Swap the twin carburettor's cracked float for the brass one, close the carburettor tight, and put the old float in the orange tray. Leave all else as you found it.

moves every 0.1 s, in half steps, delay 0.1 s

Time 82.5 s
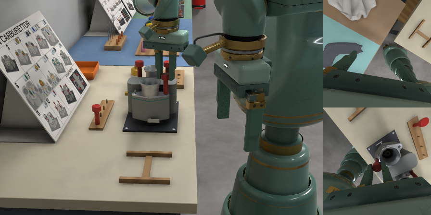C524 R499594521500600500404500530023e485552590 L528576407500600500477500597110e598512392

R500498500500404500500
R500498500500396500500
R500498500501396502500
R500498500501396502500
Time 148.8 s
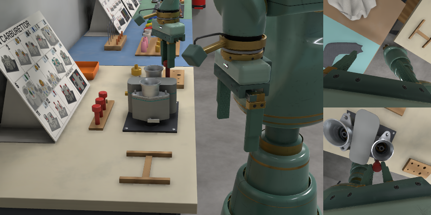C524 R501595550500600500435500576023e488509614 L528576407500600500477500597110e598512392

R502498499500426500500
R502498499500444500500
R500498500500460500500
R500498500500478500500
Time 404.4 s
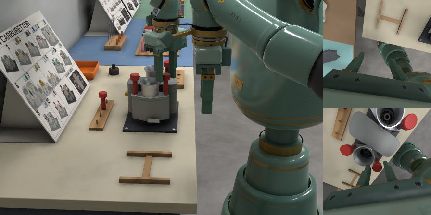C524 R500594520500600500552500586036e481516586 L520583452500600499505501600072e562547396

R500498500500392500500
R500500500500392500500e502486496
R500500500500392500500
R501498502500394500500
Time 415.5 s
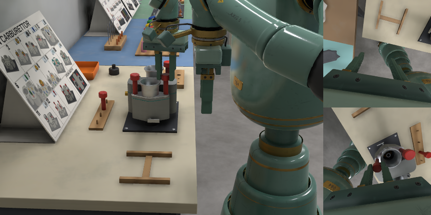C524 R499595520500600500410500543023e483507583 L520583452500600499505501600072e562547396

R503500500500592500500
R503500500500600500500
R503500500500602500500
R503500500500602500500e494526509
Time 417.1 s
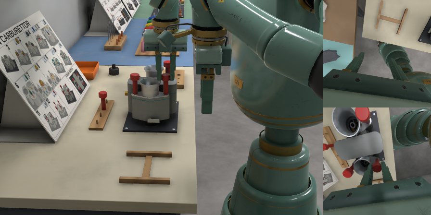C524 R500595520500600500594500467023e481525589 L520583452500600499505501600072e562547396

R500498497500602500500
R500498497498602501500
R500498497498604501500
R499498498498604501500
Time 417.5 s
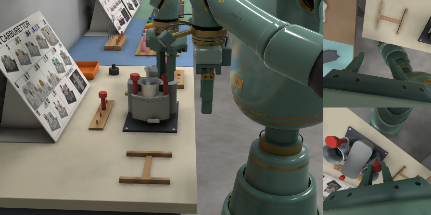C524 R500595520500600500553500415023e481531589 L520583452500600499505501600072e562547396

R499498498500602500500
R499498498500602500500
R499498498498602501500
R499500498498602501500
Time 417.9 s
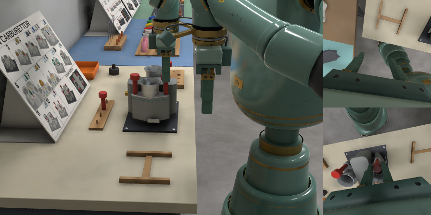C524 R500595520500600500479500402023e481538590 L520583452500600499505501600072e562547396

R499500498500602500500
R499500498500602500500
R500500500498600501500
R500498500498594501500
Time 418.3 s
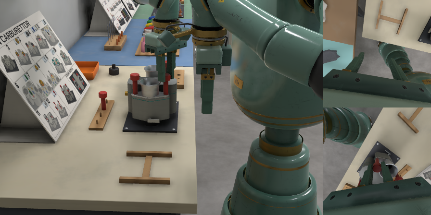C524 R500595520499600501413500451023e483545590 L520583452500600499505501600072e562547396

R500498500499586498500e507538500
R500498500499576498500
R500498500500568500500
R500498500500560500500
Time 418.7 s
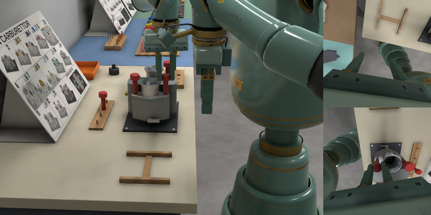C524 R499595520500600501400500504023e484552590 L520583452500600499506501600072e562547396

R500500500500552500500
R500500500500544500500
R500500500500538500500
R500500500500532500500
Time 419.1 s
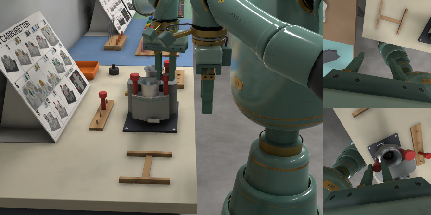C524 R499595520500600500405500532024e485555589 L520583452500600499505501600072e562547396

R500500500500524500500
R500500500500514500500
hold
hold
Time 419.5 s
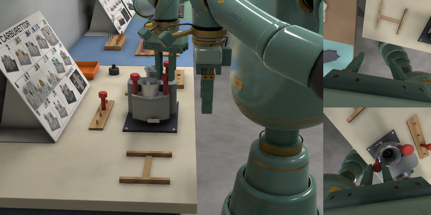C524 R499595520500600500409500542023e485556589 L520583452500600499505501600072e562547396

R500500500500510500500
R500500500500520500500
R498498501500522500500
hold
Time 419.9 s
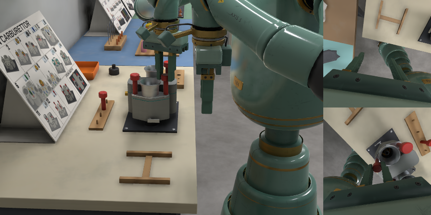C524 R499595520500600501414500551024e487560588 L520583452500600499506501600072e562547396

hold
R498498501500502500500
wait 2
R498498501500500500515
hold
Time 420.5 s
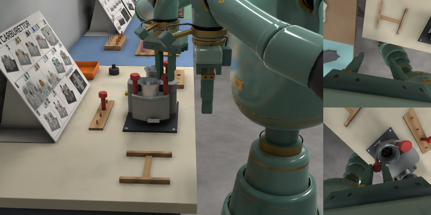C524 R499595520501600501415500553029e487560588 L520583452500600499505501600072e562547396

hold
R501500502
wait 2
R502490499500482500500
R502480499500460500500
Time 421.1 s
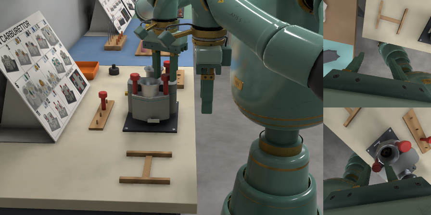C524 R499594520501600501414500551038e487559588 L520583452500600499505501600072e562547396

R501472502500438500500e484456502
R500470503500422500500
R497476502500414500500
R494484505500412500500
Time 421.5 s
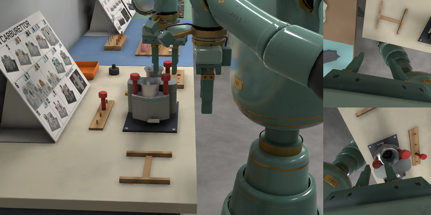C524 R499589521500600501400500504038e483550589 L520583452500600499505501600072e562547396

R486488511500414500500
R479488516499414498500
R474490519500412500500
R471494522500412500500
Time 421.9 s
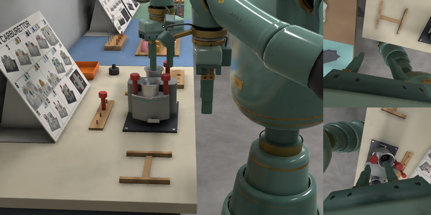C524 R495586523500600501419500441038e482541594 L520583452500600499505501600072e562547396

R468496521500414500500
R467496520500414500500
R468498521500412500500
R468500521500412500500
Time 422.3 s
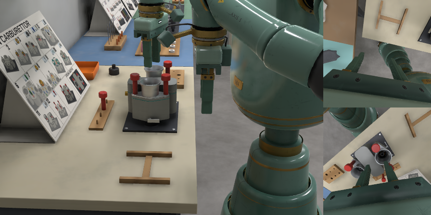C524 R488586527500600501472500404038e482534600 L520583452500600499505501600072e562547396

R467502522500412500500
R462502523500412500500
R461504524498412501500
R459508526498412501500e505490524
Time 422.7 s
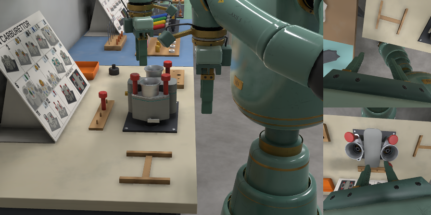C524 R481586532500600500538500407038e483528605 L520583452500600499505501600072e562547396

R458508524500412500500
R460508523500412500500
R461510522500412500500
R462512523501412502500
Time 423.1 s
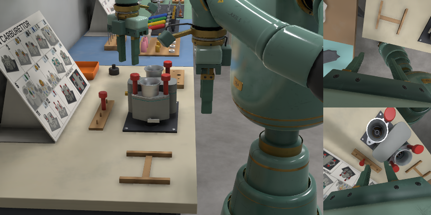C524 R471589538500600500591500458038e484525609 L520583452500600499506501600072e562547396

R461512522498412501500
R462514516500414500500
R461518512500412500500
R463526508500408500500
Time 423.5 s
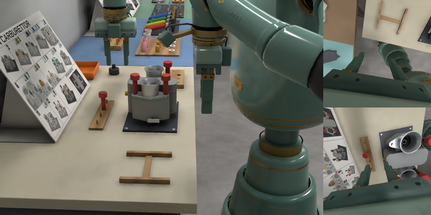C524 R463592542500600499599500515038e484524610 L520583452500600499505501600072e562547396

R463538508498404501500
R463550508498404501500
R468556507500414500500
R476558505501430502500
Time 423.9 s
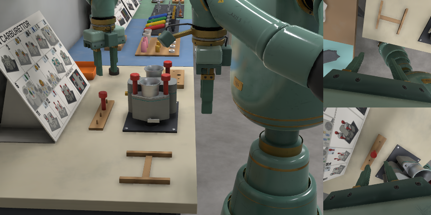C524 R454603544501600499560500580038e483527606 L520583452500600499506501600072e562547396

R488558504500454503500
R496554501498474501500
R498544501
R500532500
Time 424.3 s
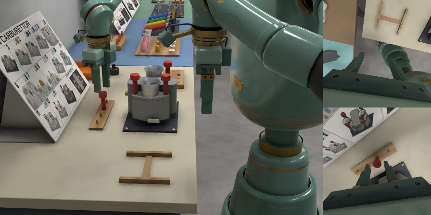C524 R452615544501600499539500592038e482533604 L520583452500600499506501600072e562547396

R501516502
R503504500
hold
hold
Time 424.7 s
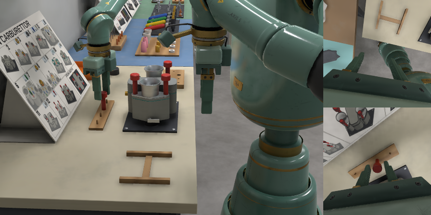C524 R453617544501600499540500592038e482534604 L520583452500600499506501600072e562547396

hold
R500498500500498500500
hold
hold
hold
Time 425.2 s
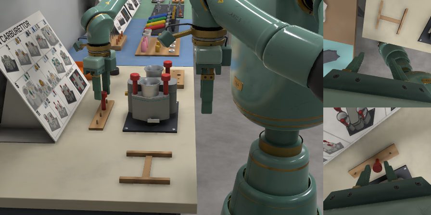C524 R452617544501600499539500592038e482534604 L520583452500600499505501600072e562547396

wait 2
R503500500501500502495
R504500499
R504500499500500500493
hold
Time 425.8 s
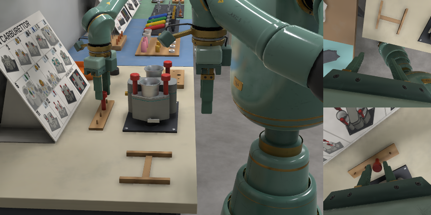C524 R453617544500600500539500592026e482534604 L520583452500600499505501600072e562547396

R501500502500500500493
hold
hold
hold
R501498502500502500493
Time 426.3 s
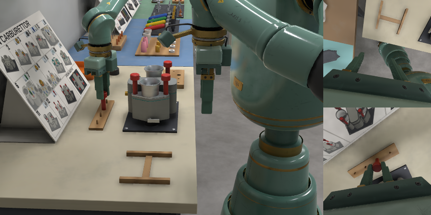C524 R453617544500600500539500592023e482534604 L520583452500600499505501600072e562547396

R501498502500502500504
hold
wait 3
R500490500502498499500
R502480499
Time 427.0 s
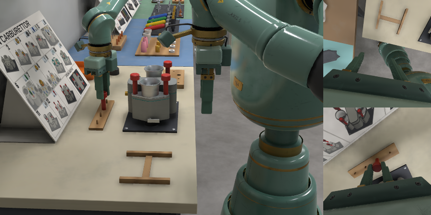C524 R453616544501600500539500592023e482533604 L520583452500600499505501600072e562547396

R501470502501496502500
R501464502500492500500
R501458502500488500500
R504458502500482500500
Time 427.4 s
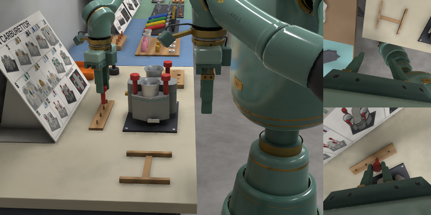C524 R453609544500600500534500594023e483529605 L520583452500600499506501600072e562547396

R508462504500476500500
R510466507500472500500
R513468508500468500500
R513470508500466500500
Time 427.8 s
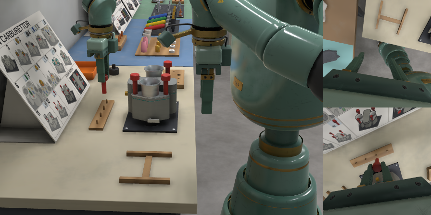C524 R455601545500600500513500599023e484523608 L520583452500600499505501600072e562547396

R514474509502466499500
R517476510502466499500
R518476507500468500500
R520478507500468500500
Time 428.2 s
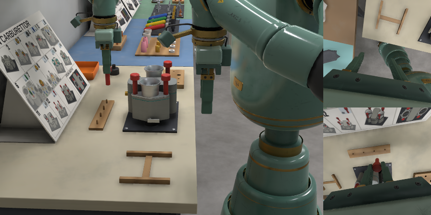C524 R458596547500600500488500599023e485519611 L520583452500600499505501600072e562547396

R523476510500468500500
R526476511500470500500
R526476508502470499500
R526480508502470499500
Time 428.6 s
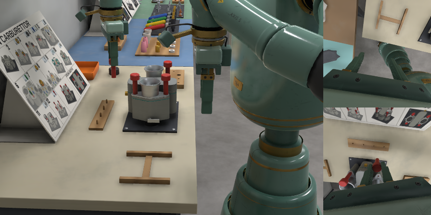C524 R464591549500600500464500593023e487515614 L520583452500600499505501600072e562547396

R528484507499470498500
R528488507499470498500
R529492506500468500500
R531496504500468500500
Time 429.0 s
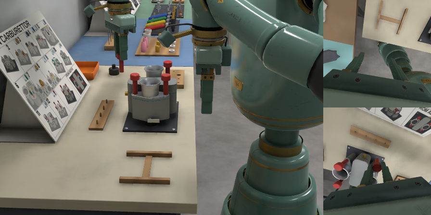C524 R469588550500600500446500584023e489513617 L520583452500600499505501600072e562547396

R530500503500468500500
R530502503502468499500
R528502501502468499500
R527502500500470500500
